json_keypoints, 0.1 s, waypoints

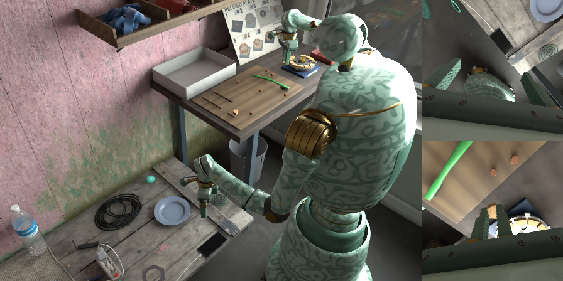R 510 -453 907, -1 1 -100, 78 -62 -1, 15. L 422 292 630, 0 0 -100, 47 -88 0, 110. Base. Camera -139 991 1746, 46 -60 -66, -80 -61 0
{"right": {"points": [511.8, -454.2, 1027.3, 496.8, -442.5, 907.6, 523.9, -464.1, 907.1]}, "left": {"points": [421.8, 291.9, 750.3, 452.1, 234.5, 630.3, 391.1, 349.3, 630.4]}, "base": [0.0, 0.0, 0.000]}

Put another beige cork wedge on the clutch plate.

{"right": {"points": [514.0, -487.7, 1027.9, 501.7, -479.6, 908.0, 524.1, -497.3, 907.9]}, "left": {"points": [421.6, 291.8, 750.3, 451.9, 234.5, 630.3, 390.9, 349.2, 630.4]}, "base": [0.0, 0.5, 0.000]}
